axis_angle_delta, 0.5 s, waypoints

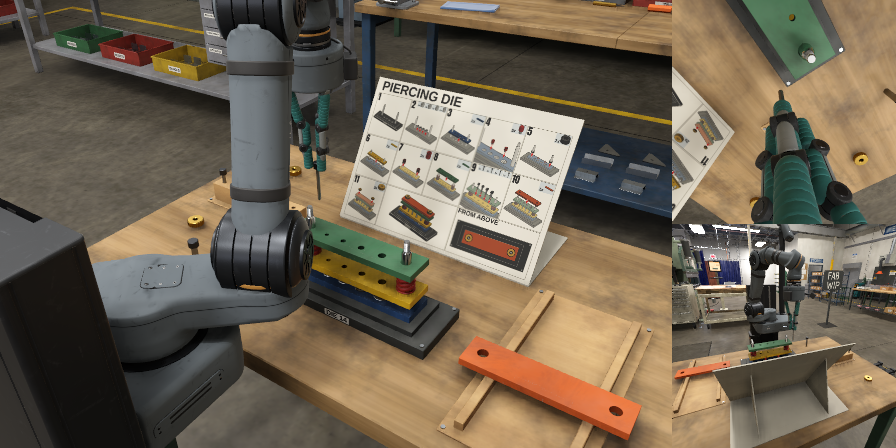R 459 18 222, 2 1 -100, -99 -12 -2, 13. Base. Camera -294 -560 686, 69 50 -53, 57 -82 -3

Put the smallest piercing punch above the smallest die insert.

position: -5.5 -5.3 -0.5; rotation: -0.03 0.13 0.99 4.0; gripper: 0.8
base: 0.0 0.0 0.0
